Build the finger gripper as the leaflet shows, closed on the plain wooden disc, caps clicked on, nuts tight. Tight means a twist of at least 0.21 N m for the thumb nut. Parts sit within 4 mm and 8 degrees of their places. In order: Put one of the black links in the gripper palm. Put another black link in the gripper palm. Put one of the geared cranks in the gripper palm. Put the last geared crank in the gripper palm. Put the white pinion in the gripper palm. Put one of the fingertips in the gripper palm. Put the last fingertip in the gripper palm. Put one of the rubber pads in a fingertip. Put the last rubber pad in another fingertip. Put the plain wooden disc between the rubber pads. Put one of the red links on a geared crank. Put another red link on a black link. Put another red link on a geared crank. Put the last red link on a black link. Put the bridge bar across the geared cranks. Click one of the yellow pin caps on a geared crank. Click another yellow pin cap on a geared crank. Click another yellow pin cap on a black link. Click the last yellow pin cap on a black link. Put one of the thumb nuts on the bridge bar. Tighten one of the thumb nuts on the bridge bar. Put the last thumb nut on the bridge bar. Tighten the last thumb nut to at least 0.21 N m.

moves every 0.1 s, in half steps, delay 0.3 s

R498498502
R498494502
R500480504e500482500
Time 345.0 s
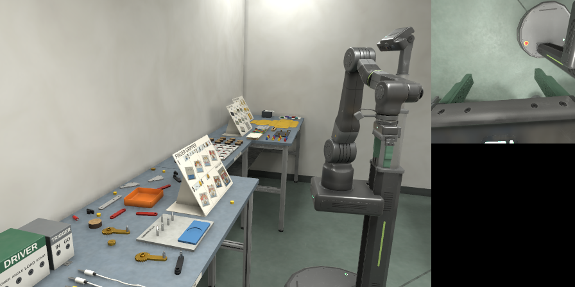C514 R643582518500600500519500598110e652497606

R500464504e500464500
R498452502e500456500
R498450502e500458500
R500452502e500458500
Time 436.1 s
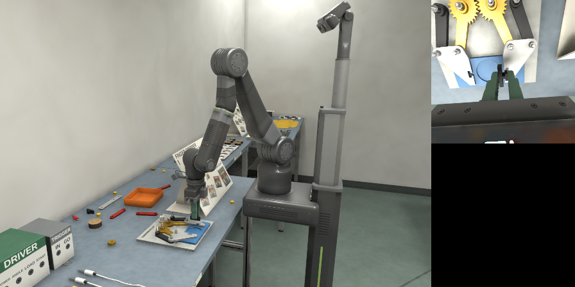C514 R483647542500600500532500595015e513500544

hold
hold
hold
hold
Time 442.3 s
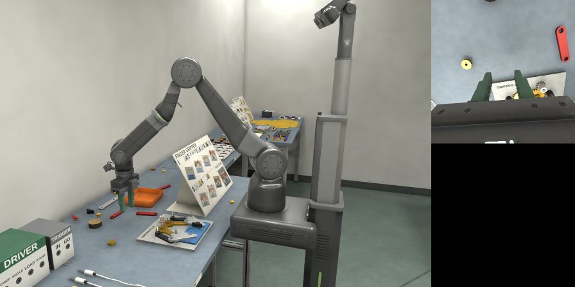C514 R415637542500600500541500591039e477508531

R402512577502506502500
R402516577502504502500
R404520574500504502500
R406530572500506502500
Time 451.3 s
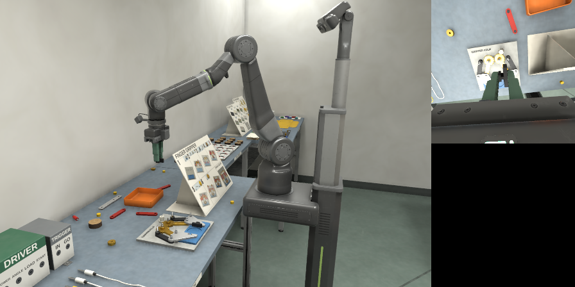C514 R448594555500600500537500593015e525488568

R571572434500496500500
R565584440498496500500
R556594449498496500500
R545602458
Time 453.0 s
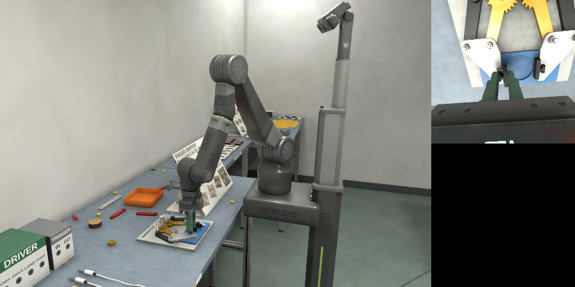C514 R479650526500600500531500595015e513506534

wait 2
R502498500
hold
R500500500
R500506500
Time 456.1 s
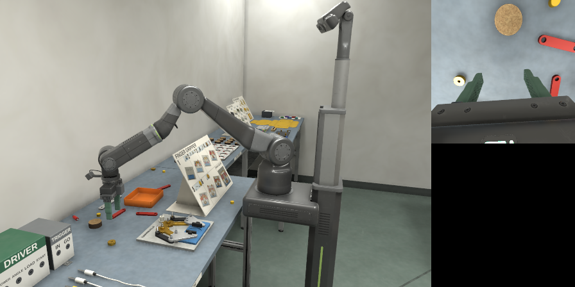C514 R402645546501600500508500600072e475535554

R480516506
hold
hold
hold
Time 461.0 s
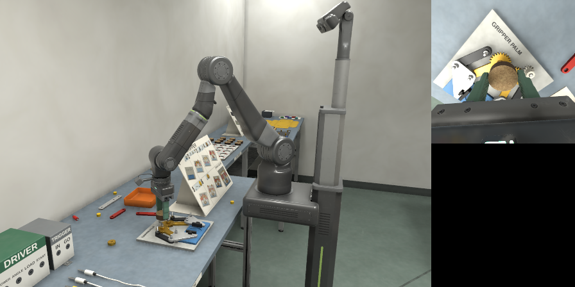C514 R455643539499600500444500583049e503506547

R554528493500488498500
R524520498
hold
hold
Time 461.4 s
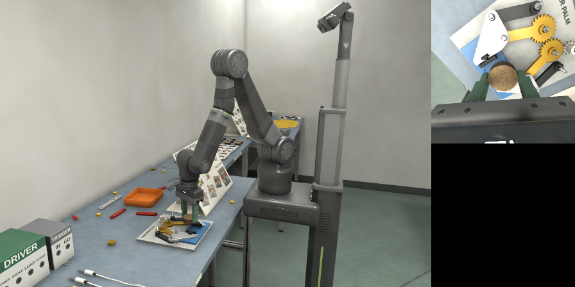C514 R479646534499600500429499570049e514502541

hold
hold
hold
hold
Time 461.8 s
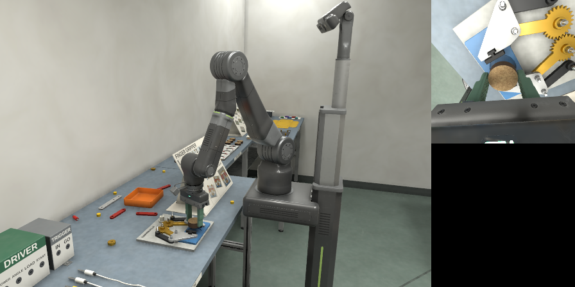C514 R482648534500600500427500569049e513503539

R500500500
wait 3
R500502502
R500508500
R500516500
R502522500
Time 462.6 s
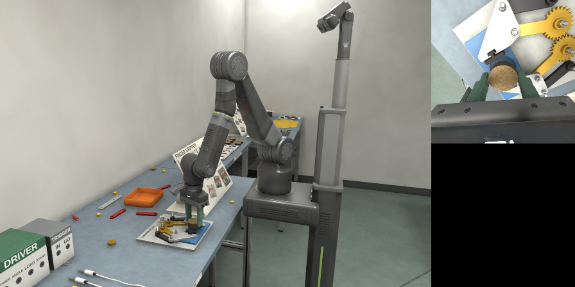C514 R482649534500600500427500569049e513503539

R502524502
R500522502500500500510
R500514502500500500507
hold
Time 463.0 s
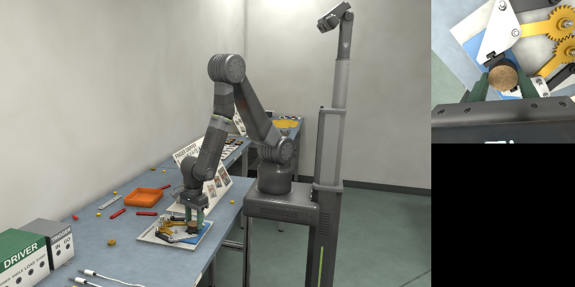C514 R482652534500600500427500569049e511506537

hold
hold
hold
hold
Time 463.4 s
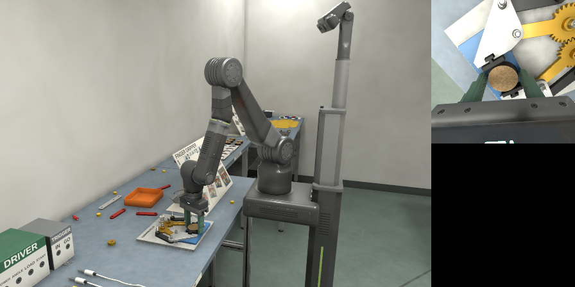C514 R482655534500600500427500569058e509508535

hold
R502462502
R492432501500502500486
R448446497498516500500
R399480497500534500500
R379496518500542500500
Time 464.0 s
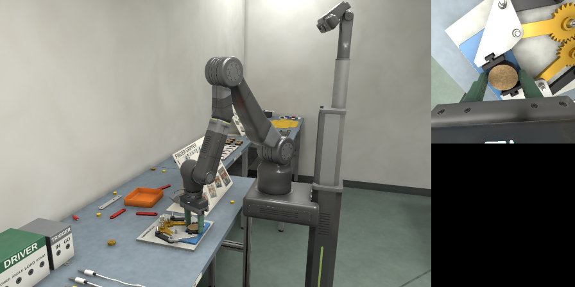C514 R482652534500600500427500569056e511506537

R382498546500542502500
R396498575500544502500
R414500596500544500500
R427500611500544500500
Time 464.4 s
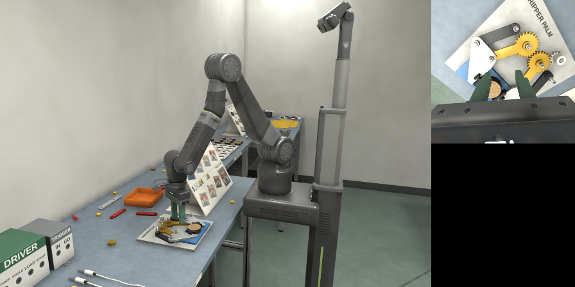C514 R463645534501600500443500582042e506505544

R436500616502542502500
R435504612502542502500
R435514602500540502500
R448526573500530502500
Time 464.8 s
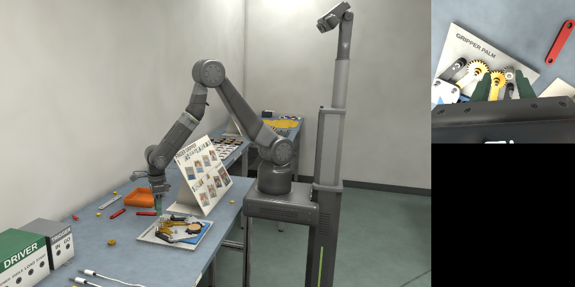C514 R443645554501600499474501597042e494510556

R469534539500516500500
R487522515502506500500
R498506504502502502500
R502498500
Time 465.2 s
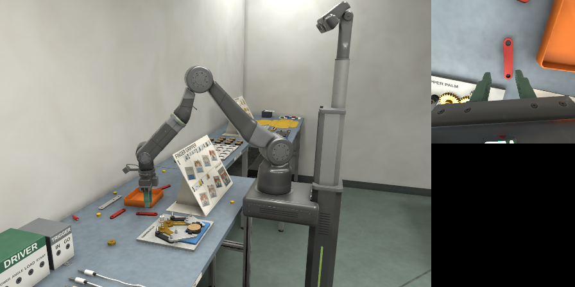C514 R430648574500600499500501600042e485516569

hold
R502502500
R502520500500502500500
R504536500
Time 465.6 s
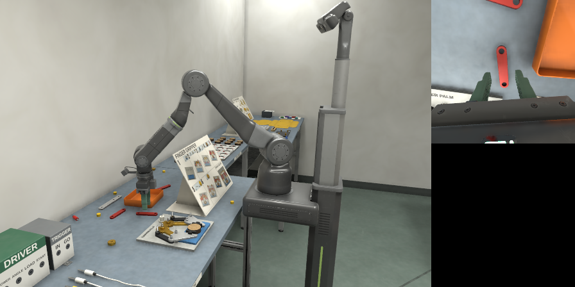C514 R427652577500600500505500600042e482519569

R504538500500502500500
R502530500
R502516502
hold
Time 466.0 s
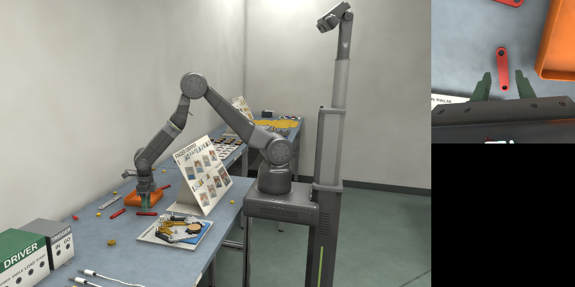C514 R427656577500600500506500600042e480522569

hold
R502496500500500500460
R502498500500500500460
R502498500500500500460
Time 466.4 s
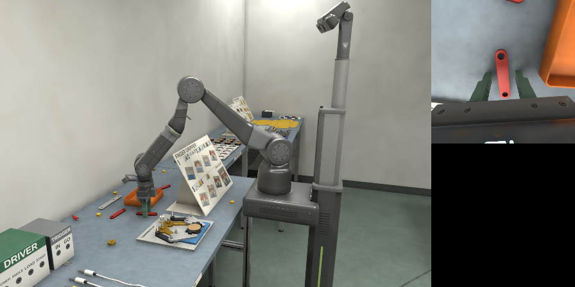C514 R427661577500600500507500600042e478525568

R502498502498500500464
hold
hold
hold
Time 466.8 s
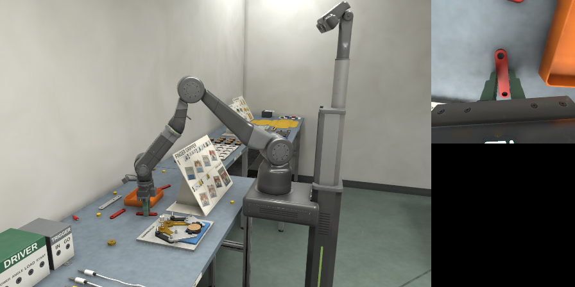C514 R428661577501600500507500600019e478525568

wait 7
R506468497
R511438489500504500500
R529430463500516500500
R548440434500526500500
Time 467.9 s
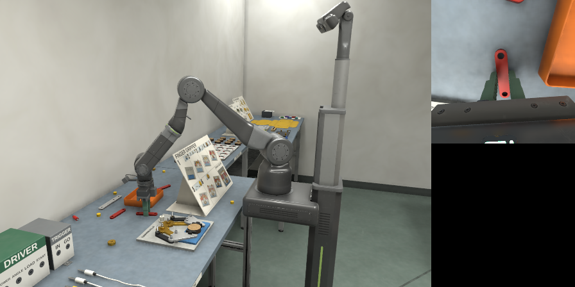C514 R427661577500600500507500600019e478525569

R561462412502532500500
R566484406500536500500
R568496404498538500500
R568498404498538500500
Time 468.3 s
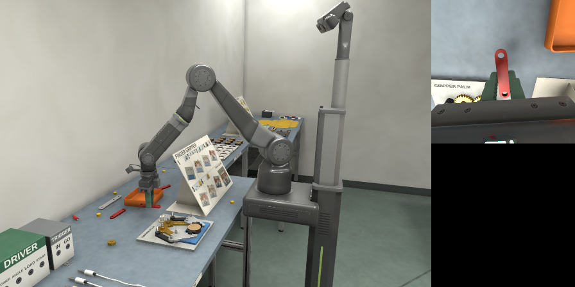C514 R435646566500600500521500598019e488514565

R568502406500538500500
R565504412500536498500
R548508432498528498500
R530512457498518500500
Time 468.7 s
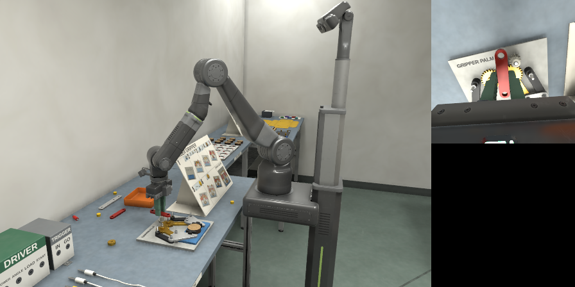C514 R449646545500600500548500588019e497509552

R516510481
hold
hold
hold
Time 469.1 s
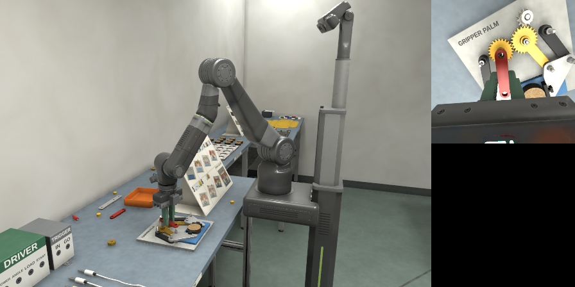C514 R458648532500600500563500578019e503509542

R502498500500502500500
hold
R500500502
R500502502
R500508500
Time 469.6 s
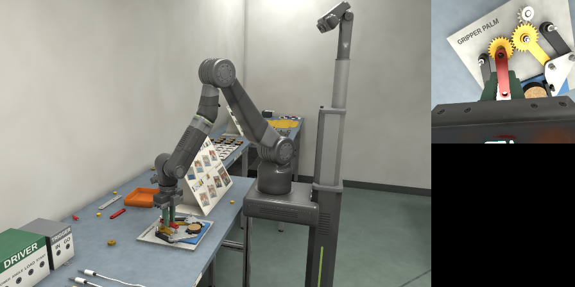C514 R459648531500600500563500577019e503509541

R500516500
R502520502
R502520502
R502514502500500500510
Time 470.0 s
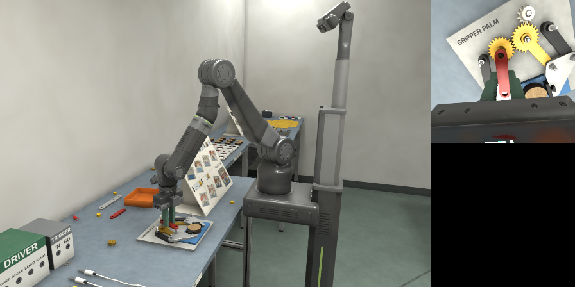C514 R458649531500600500564500577019e502510541

R502506502500500500507
hold
hold
hold
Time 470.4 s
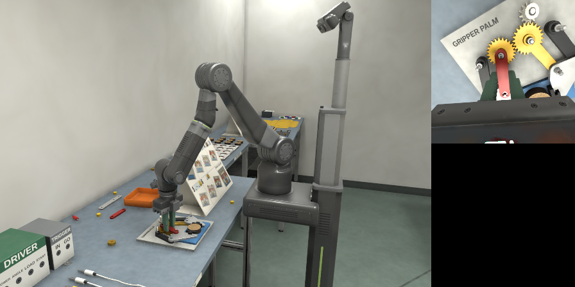C514 R458653531500600500564500577019e500512539

hold
hold
hold
R496468504500504500500
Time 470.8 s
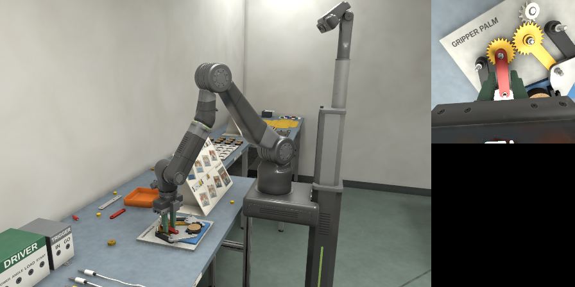C514 R458654531500600500564500577026e500513539

R487440511500508500516
R459438532500524502500
R430454554500542500500
R411474566500552500500
R406490570500556500500
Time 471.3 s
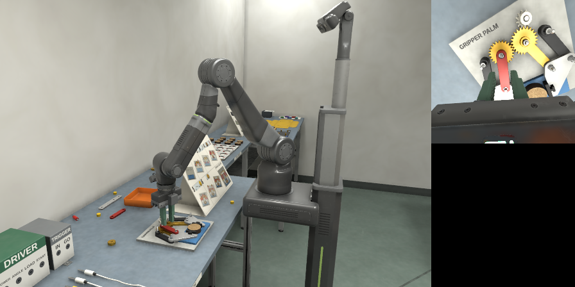C514 R456646533500600500568500574026e503509542

R406498570500556500500
R408498572500556502500
R408498572500556502500
R408498570500556500500
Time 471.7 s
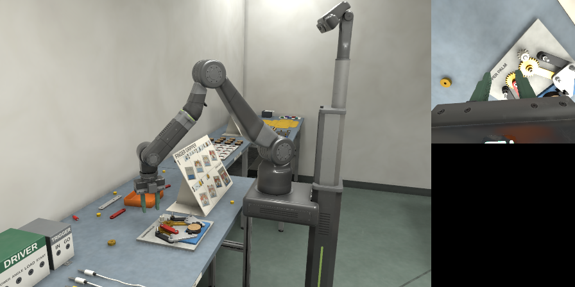C514 R436641547501600500591499541042e496510552

R406500570500556500500
R408504570502554502500
R415522566502550502500
R427538557500544502500
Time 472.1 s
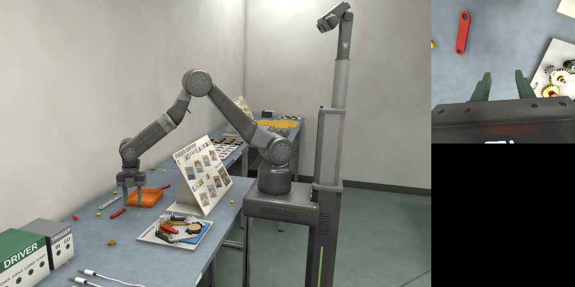C514 R415641563501600499600499499042e485518562

R453546538500530502500
R479544518500514502500
R496526504
hold
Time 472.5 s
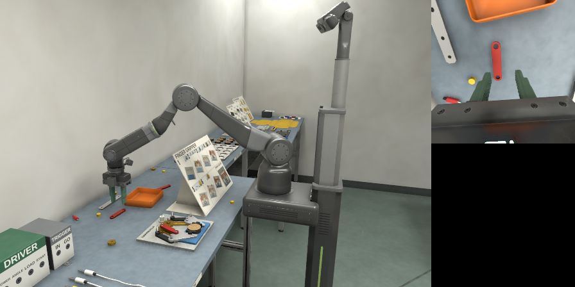C514 R397647576501600500593499464042e473532569

hold
hold
R502520502
R504538504500498500500
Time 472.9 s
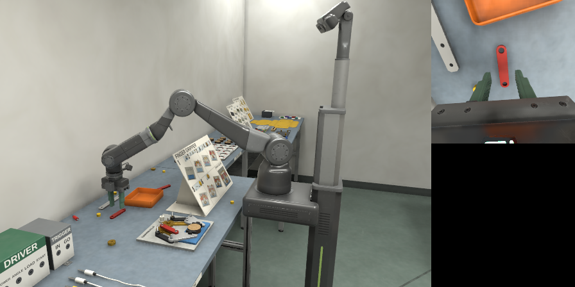C514 R396652577500600500592500461042e470538570

R504540504
R502528502
R502514500
hold
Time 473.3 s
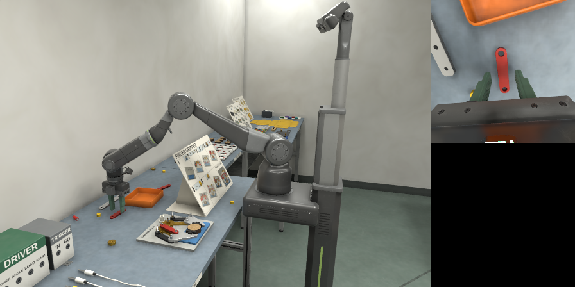C514 R396658578500600500592500462042e468541570

hold
R502498502500500500460
R502498502500500500460
R502498502500500500460
hold
R502498500500500500461
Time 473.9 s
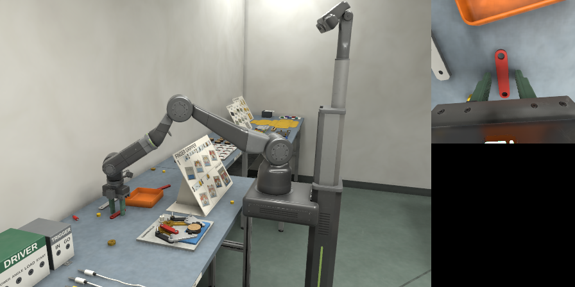C514 R396661578500600500592500462042e467543570

hold
hold
hold
hold
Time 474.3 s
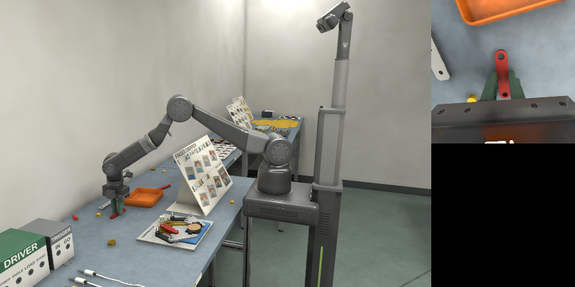C514 R396661577501600500592500462019e467543570

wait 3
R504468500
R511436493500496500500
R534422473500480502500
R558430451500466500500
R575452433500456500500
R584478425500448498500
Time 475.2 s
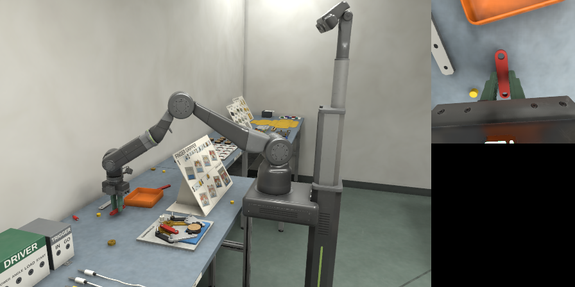C514 R396654577500600500593500463019e470538570

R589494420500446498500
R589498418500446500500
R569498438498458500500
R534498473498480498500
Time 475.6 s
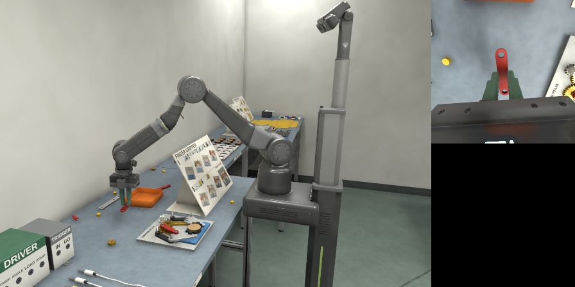C514 R411644563500600500600500494002e481523562

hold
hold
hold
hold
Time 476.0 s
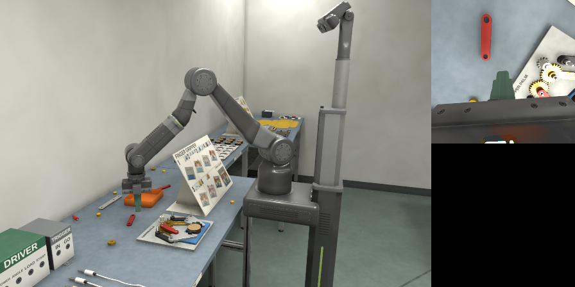C514 R425644550500600500597500523000e488517555

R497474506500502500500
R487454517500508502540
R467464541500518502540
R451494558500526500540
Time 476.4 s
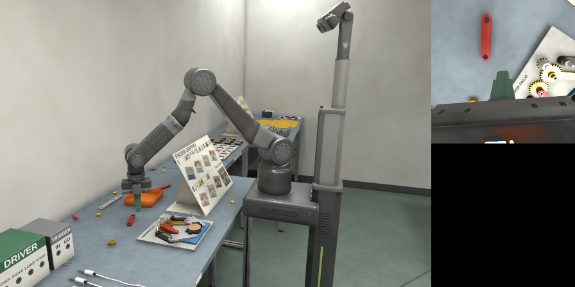C514 R425644550500600500597500524000e488517555

R456536550500524500532
R475568532500516500500
R489566515
R497546506
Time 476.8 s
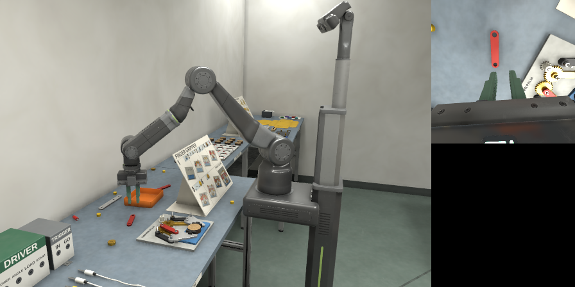C514 R418638558500600500599500512032e486517560

R502522502
hold
hold
R502500522
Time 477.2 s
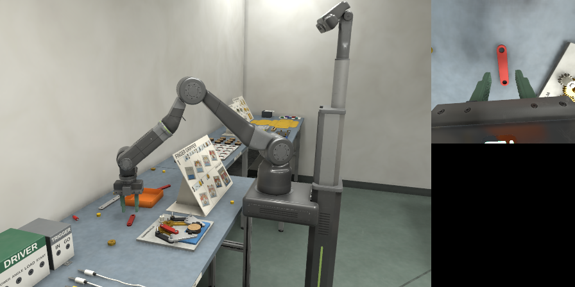C514 R414651562500600500600500505042e479526561

R501506540500502500500
R501522538
R502536524
R501536510
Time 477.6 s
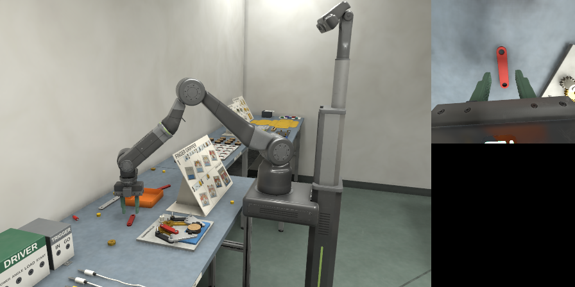C514 R414652564500600500600500505042e478526562

R502528504
R502514502
hold
R502498502
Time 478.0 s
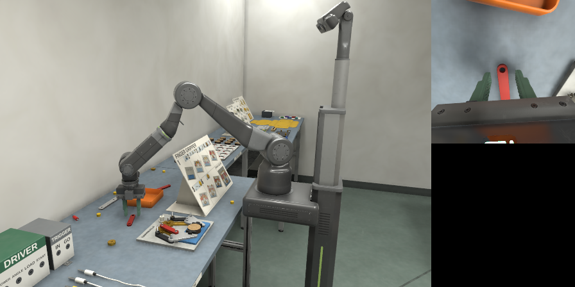C514 R414659570500600500600500504042e475530565

R502498502500500500460
R502498502500500500460
R502498500500500500460
hold
R502498502500500500460
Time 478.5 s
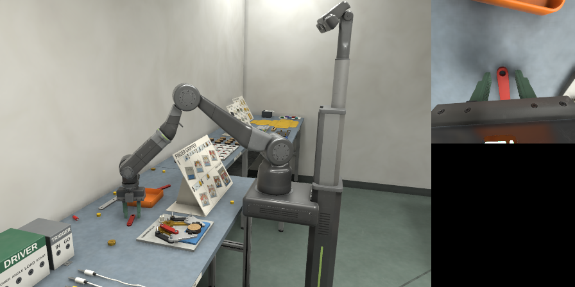C514 R414661570500600500600500504042e474532565

hold
hold
hold
hold
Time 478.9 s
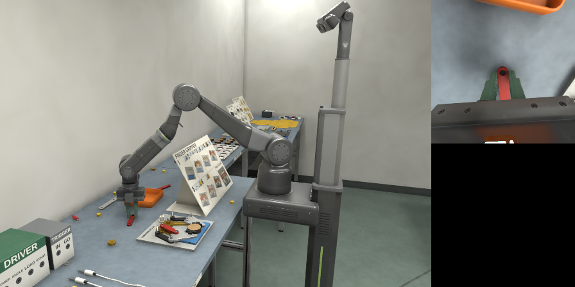C514 R414661570500600500600500504019e474532565

hold
R504466498500498502500
R511436491500494502500
R531422467500482500500
R551428441500466498500
R565452420500456500500
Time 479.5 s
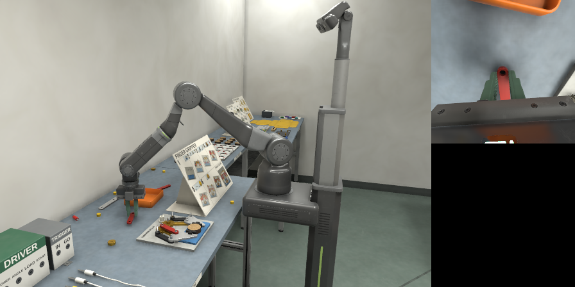C514 R414656569499600500600501505019e475530565

R577480411500450500500
R580496407500446500500
R578498407498446498500
R578500409498448498500
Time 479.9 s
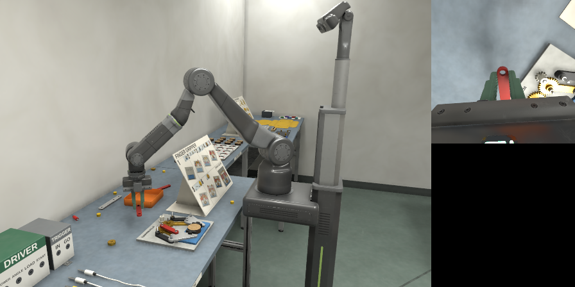C514 R426644555499600500595501532019e486517559

R575502415500452500500
R559508435500462500500
R539512459500474498500
R518510480498488498500
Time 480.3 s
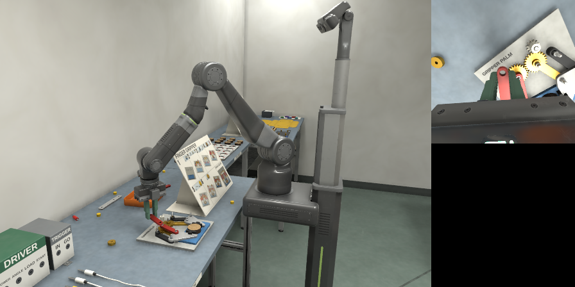C514 R441644537500600500578500563019e496512547

hold
hold
hold
R500500502
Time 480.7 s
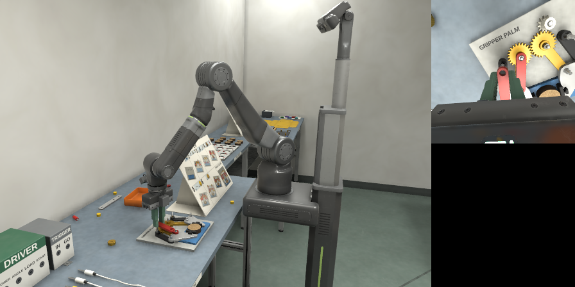C514 R450646526500600500563500578019e501511540

R500504502
R500516502
R502524502
R502528500
R502526500500500502510
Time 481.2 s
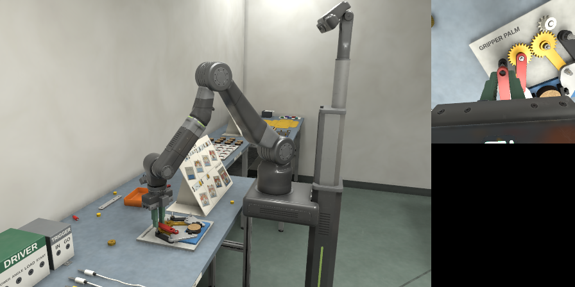C514 R449647527500600500563500578019e500512540

R502514502500500502507
R502504502
hold
hold
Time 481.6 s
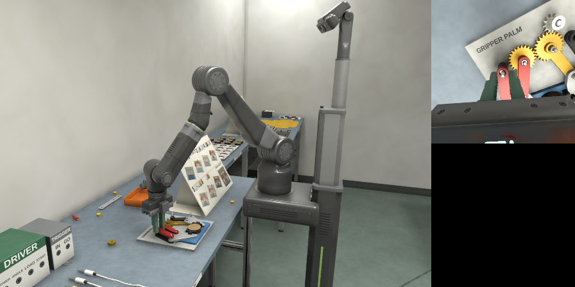C514 R449653527500600500563500578019e497516538

hold
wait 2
R502464502
R498428502500498500516
R477410512500492500500
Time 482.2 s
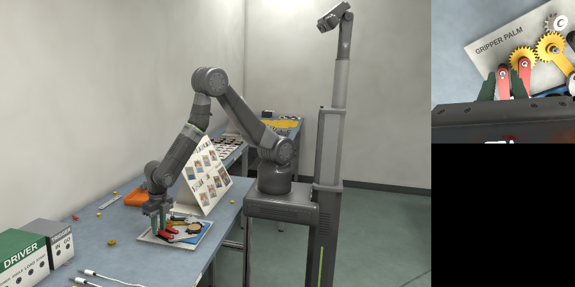C514 R449654527500600500563500578026e497516538

R450416524500484500500
R421444543500474500500
R403476559500466500500
R396494573500462500500
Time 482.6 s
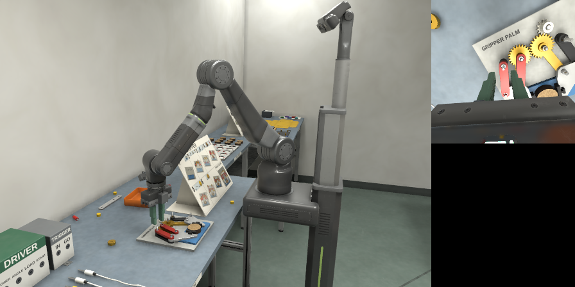C514 R447641528500600500561500579026e502509543

R403500583500462500500
R420500595500462500500
R437500606500462500500
R458500616500462502500
